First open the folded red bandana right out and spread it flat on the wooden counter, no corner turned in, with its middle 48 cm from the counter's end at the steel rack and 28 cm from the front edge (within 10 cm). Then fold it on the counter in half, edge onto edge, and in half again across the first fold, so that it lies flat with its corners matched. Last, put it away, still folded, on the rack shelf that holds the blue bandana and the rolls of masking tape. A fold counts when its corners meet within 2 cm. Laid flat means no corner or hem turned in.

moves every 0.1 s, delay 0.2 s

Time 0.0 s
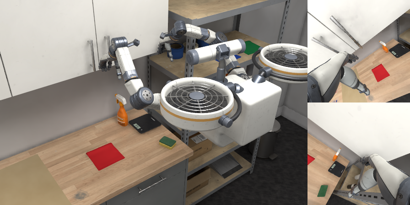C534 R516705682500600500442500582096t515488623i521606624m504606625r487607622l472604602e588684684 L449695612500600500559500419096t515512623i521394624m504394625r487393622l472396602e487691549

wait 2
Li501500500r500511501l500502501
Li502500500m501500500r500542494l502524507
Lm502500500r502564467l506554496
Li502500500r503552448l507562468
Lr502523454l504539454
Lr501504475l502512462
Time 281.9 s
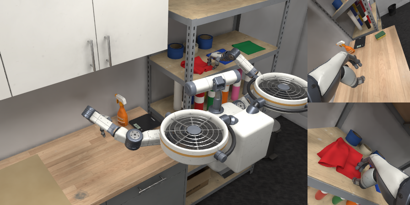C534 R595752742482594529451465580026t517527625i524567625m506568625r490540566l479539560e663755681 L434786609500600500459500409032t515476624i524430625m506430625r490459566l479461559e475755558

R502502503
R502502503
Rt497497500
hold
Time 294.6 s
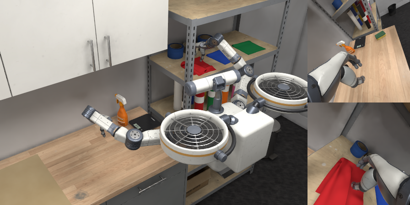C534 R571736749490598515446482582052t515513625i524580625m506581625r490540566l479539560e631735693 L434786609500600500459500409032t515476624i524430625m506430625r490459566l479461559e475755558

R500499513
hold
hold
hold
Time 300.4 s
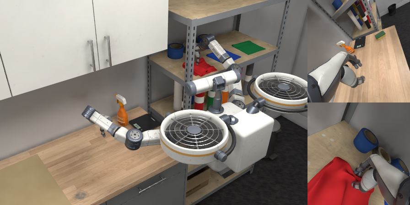C534 R568753760500600500444500583008t515523623i523546624m506547624r490540565l479539559e620739697 L434786609500600500459500409032t515476624i524430625m506430625r490459566l479461559e475755558

R500502500t501518495m499492496r500500497l501500497
Rt501519495i498492496m498492497
Rt501520494m498492496r500500497l500500498
Rl500500498
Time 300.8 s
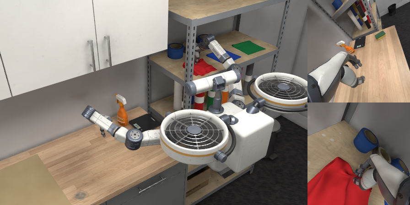C534 R568753760500600500444499583001t516528623i522544623m505544623r490540561l479539555e620739697 L434786609500600500459500409032t515476624i524430625m506430625r490459566l479461559e475755558

Rt501521494i496493497r500501497l500500498
R500500501r500501497l500501498
R500496501
R498489502r499501498
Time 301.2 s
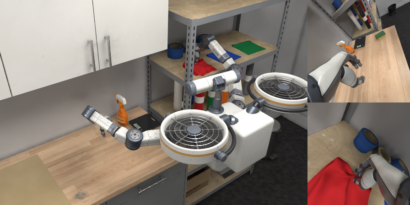C534 R568753760500600500444500583001t516529623i522545624m507545624r490541558l479539553e620739697 L434786609500600500459500409032t515476624i524430625m506430625r490459566l479461559e475755558

R496482505i498490495l500501499
R495480506r500501499
R496484506r500502499l500501499
R497489504t501521493i496493496
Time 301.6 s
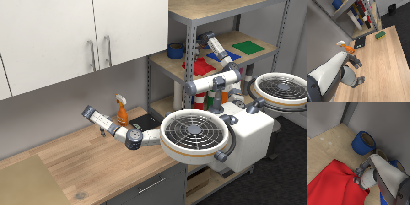C534 R567747762500600500444500583000t516529624i525544623m507545625r490542556l478541551e611734695 L434786609500600500459500409032t515476624i524430625m506430625r490459566l479461559e475755558

Ri496493497
hold
hold
R500500501
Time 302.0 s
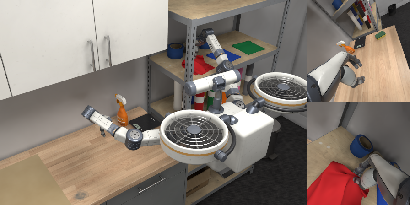C534 R566744763500600500444500583000t516529624i525544624m507545625r490543556l478542551e605731693 L434786609500600500459500409032t515476624i524430625m506430625r490459566l479461559e475755558

hold
R499501500
R499503500
R499507502
